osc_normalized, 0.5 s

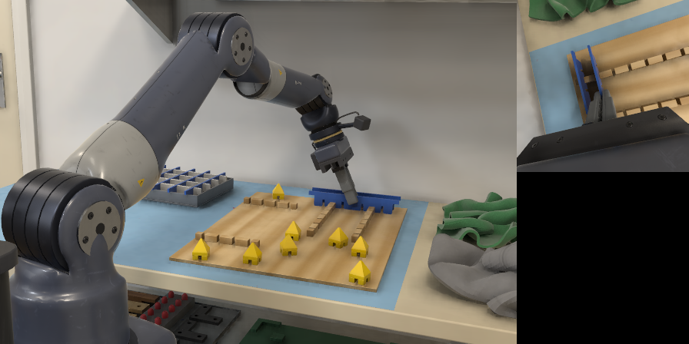R 671 -239 832, 0 -42 -91, -100 -1 0, 3. Base. Camera -534 -448 1171, 92 31 -23, 33 -94 2

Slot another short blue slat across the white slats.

[0.006, -0.001, 0.112, 0.000, 0.000, 0.000, 1.00, 0.000, 0.000, 0.000]
